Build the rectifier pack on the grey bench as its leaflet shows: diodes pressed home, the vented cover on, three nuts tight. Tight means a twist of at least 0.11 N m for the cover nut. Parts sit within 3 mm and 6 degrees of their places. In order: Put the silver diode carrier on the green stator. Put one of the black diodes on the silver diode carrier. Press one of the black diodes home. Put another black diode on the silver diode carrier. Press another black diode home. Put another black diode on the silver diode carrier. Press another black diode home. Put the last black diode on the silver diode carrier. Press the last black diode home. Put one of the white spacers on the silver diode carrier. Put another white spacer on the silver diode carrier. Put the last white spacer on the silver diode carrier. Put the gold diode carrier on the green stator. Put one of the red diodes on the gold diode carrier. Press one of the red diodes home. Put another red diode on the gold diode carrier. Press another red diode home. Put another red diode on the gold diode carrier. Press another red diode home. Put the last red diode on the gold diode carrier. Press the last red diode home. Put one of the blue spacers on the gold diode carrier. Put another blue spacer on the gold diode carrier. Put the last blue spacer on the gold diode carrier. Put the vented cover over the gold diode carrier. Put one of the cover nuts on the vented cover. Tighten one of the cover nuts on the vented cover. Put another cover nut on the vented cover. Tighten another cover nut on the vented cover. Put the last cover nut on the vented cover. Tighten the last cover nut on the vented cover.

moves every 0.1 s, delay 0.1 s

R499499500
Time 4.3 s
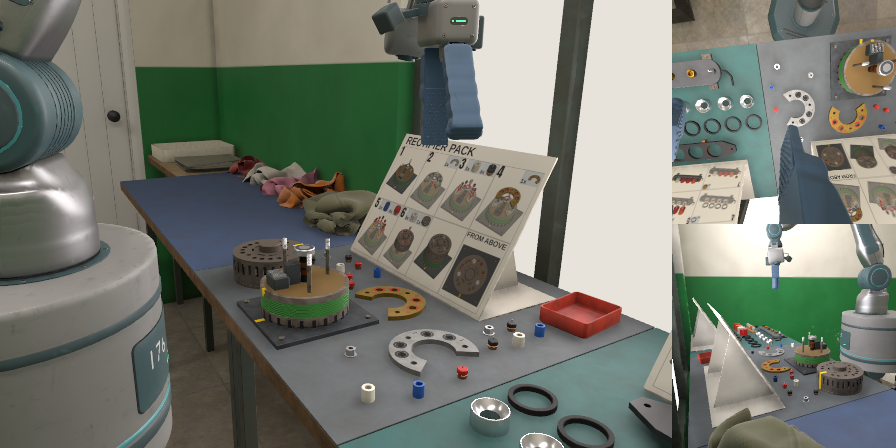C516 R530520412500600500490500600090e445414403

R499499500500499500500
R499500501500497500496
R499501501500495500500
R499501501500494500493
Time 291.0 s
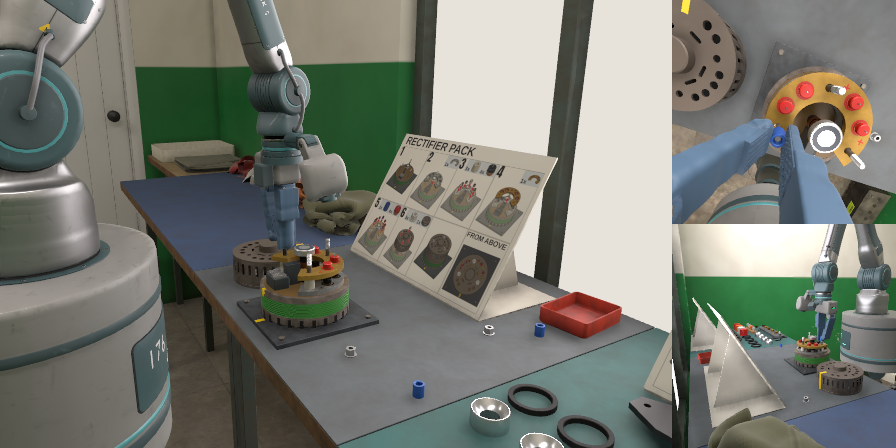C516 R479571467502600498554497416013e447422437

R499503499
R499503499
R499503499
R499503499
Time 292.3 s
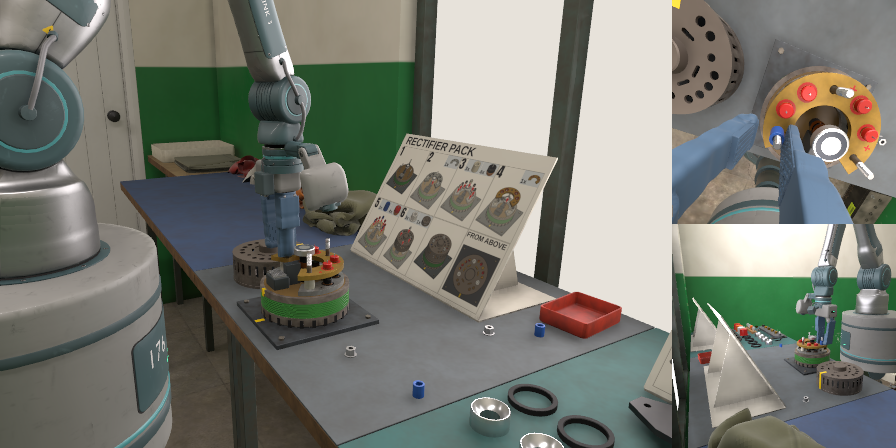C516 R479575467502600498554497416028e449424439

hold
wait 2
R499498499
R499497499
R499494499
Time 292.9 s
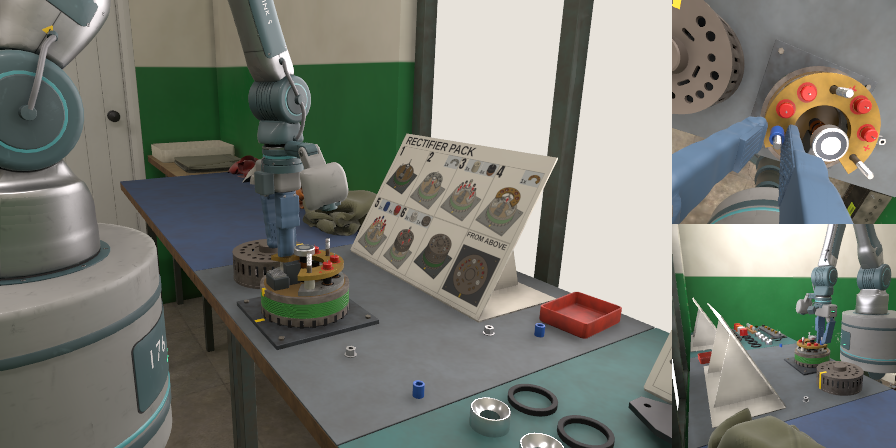C516 R479574467502600498554497416019e449424439

R499492499
R499489499
R499487500
R499486500
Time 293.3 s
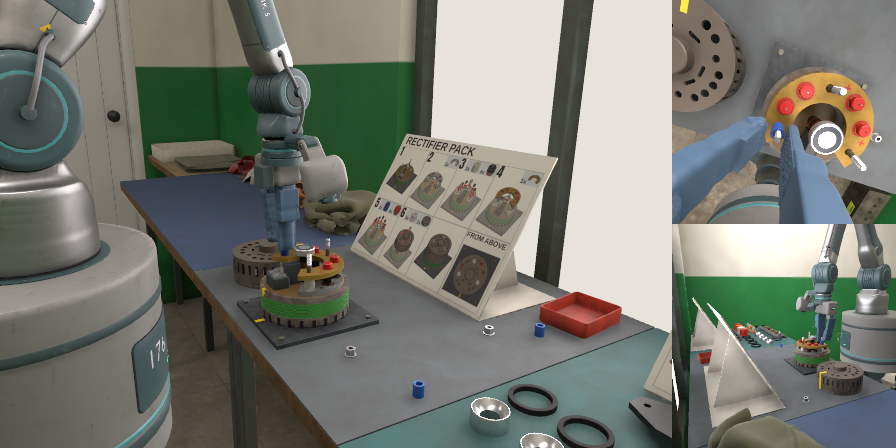C516 R479571467502600498554497416019e447422438

R499486499
R499489499
hold
hold
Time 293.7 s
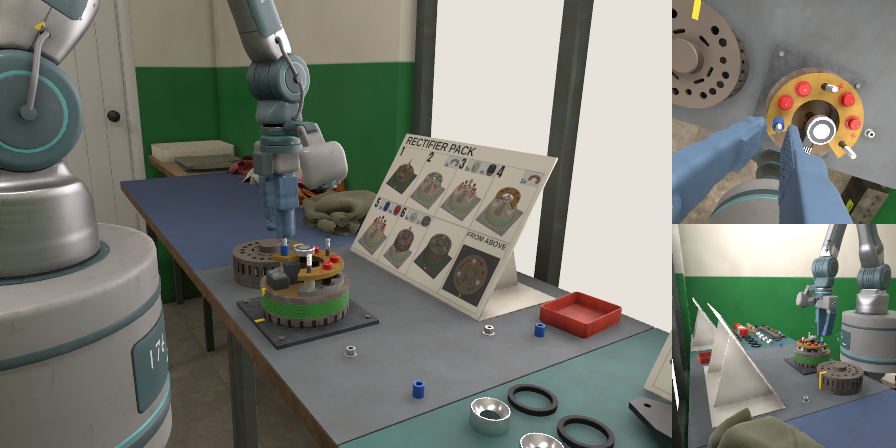C516 R479566467502600498554497416019e444420434

hold
R501495496
R503492492
R505493489500503500500
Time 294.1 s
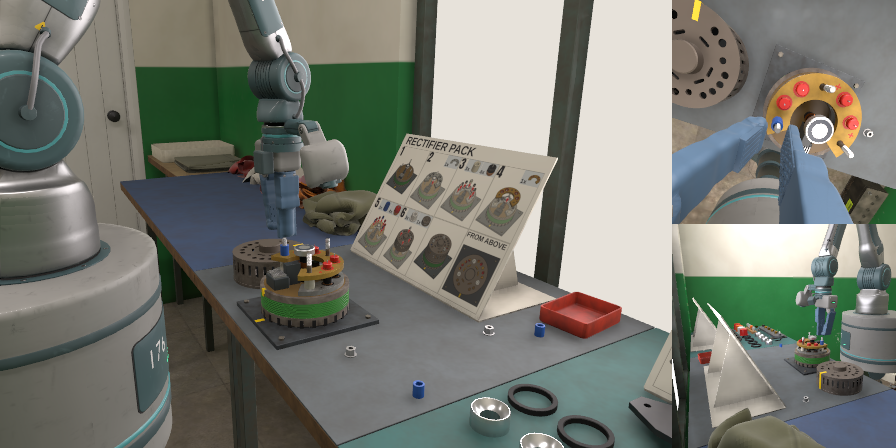C516 R479565466502600498554497416019e444420434

R506495488500506500500
R508497487500509500500
R510497484500510500500
R512497481500511500500
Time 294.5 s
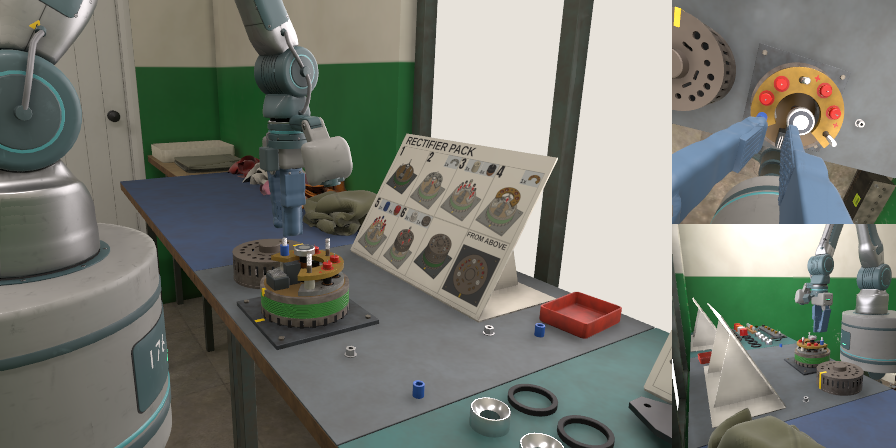C516 R482564461501600498545498411019e444418430

R513496479500512500500
R514497476500513500500
R516498474500514500500
R518499471500515499500
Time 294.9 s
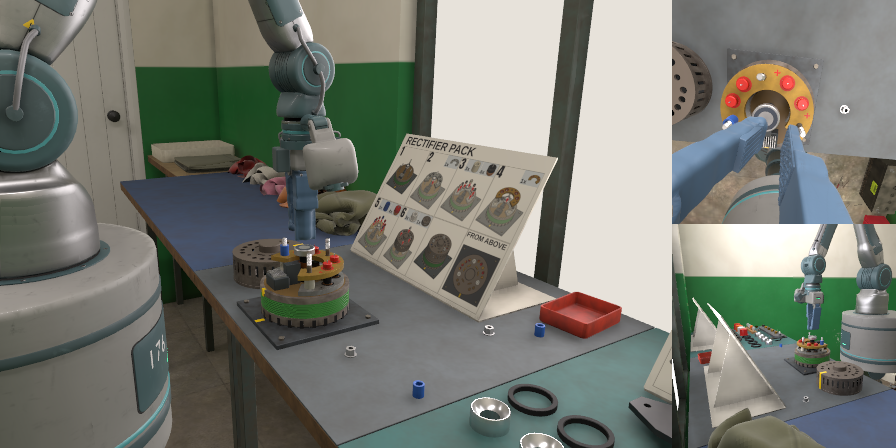C516 R488563452500600498528498404019e446418426

R519499469500516499500
R520501466500517500500
R522502464500517500500
R524505463500518499500
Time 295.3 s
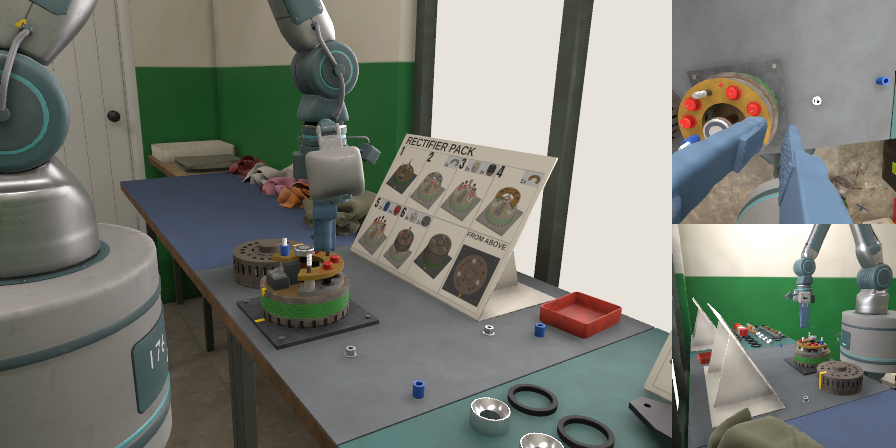C516 R497564439499600499504499400019e451418419

R524507463499518499500
R524510463499518500500
R524511464500518500500
R523513465500518499500
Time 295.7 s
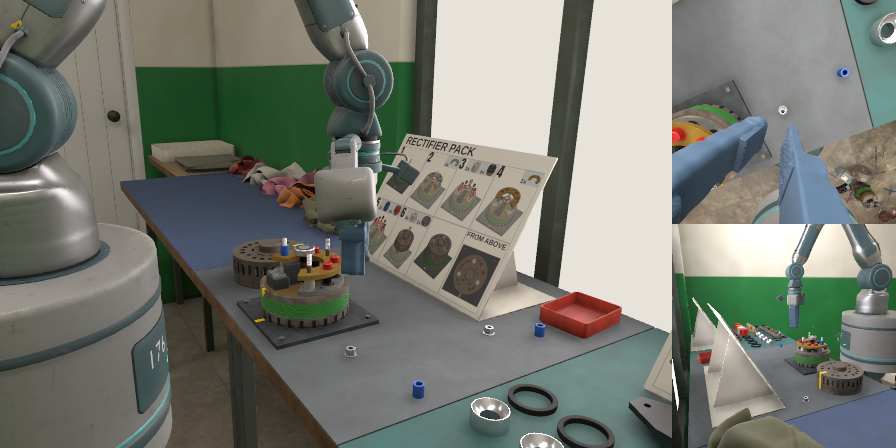C516 R508567423499600500477499403019e459421413

R522514467499518499500
R520515469499517499500
R519515472499516499500
R516516475500515499500
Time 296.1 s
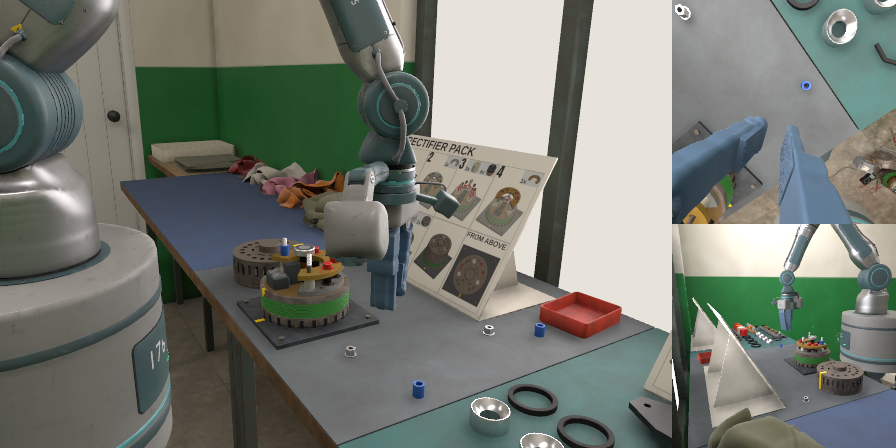C516 R517574409499600500453500412019e468426406

R514517478500514499500
R512517482499513499500
R509517486499513500500
R506516490500512500500
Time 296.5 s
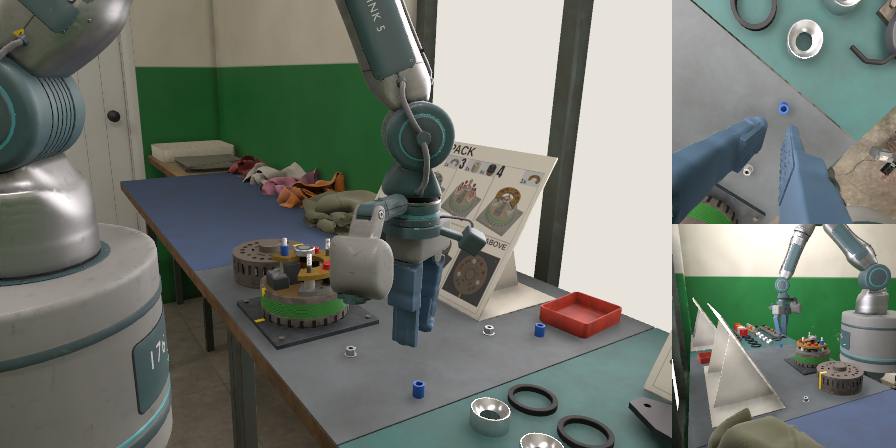C516 R523582400500600500436500423019e477433400

R504516493500511499500
R502515496500509499500
R500514498500507500500
R500512499500504500500
